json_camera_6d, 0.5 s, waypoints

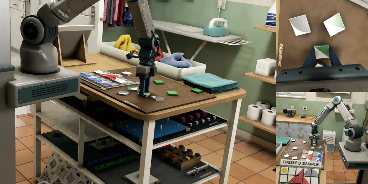R 27 -3 1673, -8 95 30, 41 -24 88, 41. Base. Camera 523, 8 -95 -30
{"arm": {"position": [0.027, -0.003, 1.673], "rotation": [-0.906, -0.196, 0.374, 0.415, -0.242, 0.877], "gripper": 0.041}, "base": [0.000, 0.000, 0.000]}

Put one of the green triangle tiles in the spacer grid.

{"arm": {"position": [-0.020, -0.063, 1.705], "rotation": [-0.664, -0.277, 0.695, 0.743, -0.137, 0.655], "gripper": 0.036}, "base": [0.000, 0.000, 0.000]}
